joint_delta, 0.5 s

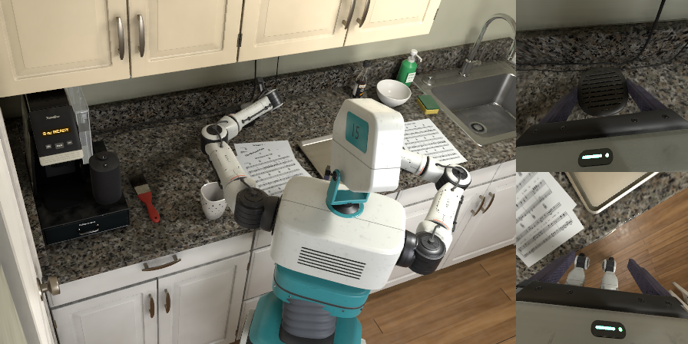R joints 92 18 -82 107 -85 98 -90, 372 -21 64, 0 0 -100, 0 -100 0, 128. L joints 86 39 -85 69 45 -81 78, 692 421 64, 46 49 -74, 73 -68 0, 112. Torso joints 356. Base. Camera -989 112 1402, 72 9 -69, 23 -97 12

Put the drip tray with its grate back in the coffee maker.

R499501499501499499500500 L557733534803600512345478 T501 B500500500
